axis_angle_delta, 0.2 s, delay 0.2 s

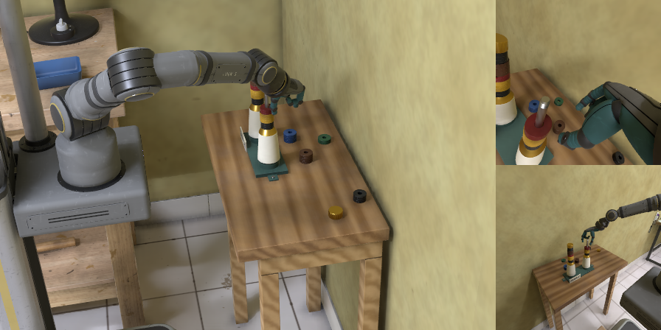R 515 85 179, -10 35 -93, 95 31 2, 29, tips 13 11 105, 12 68 105, 5 37 62. Base. Camera 172 -1542 1129, 13 82 -55, 98 -18 -5

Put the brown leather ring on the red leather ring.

position: 5.9 1.1 -7.1; rotation: 0.00 0.03 1.00 19.5; thumb: 0.0 -0.1 0.0; middle: 0.0 0.0 -0.1
base: 0.0 0.0 0.0
